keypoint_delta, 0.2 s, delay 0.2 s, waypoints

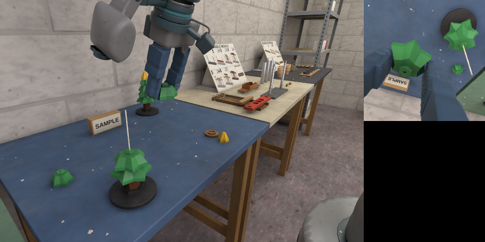R -57 109 429, -28 93 26, -63 3 -78, 45. Camera 1125, 0 38 92, 100 -1 0

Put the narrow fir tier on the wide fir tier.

R435492426496501494500499502
